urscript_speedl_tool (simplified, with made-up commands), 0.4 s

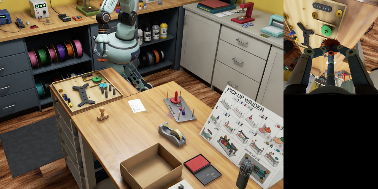R -261 859 1721, -6 93 -36, 96 15 23, 10, tips 0 -12 146, 10 7 146, -13 8 146. Base. Camera 1824, 0 56 83, 100 -1 0

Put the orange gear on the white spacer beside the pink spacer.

speedl(in_tool([0.000, 0.000, 0.000, 0.00, 0.00, 0.00]), a=5)
rq_move(255)
set_thumb([0.000, 0.000, 0.000])
set_index([0.000, 0.000, 0.000])
set_middle([0.000, 0.000, 0.000])
set_base([0.260, 0.122, 0.004])
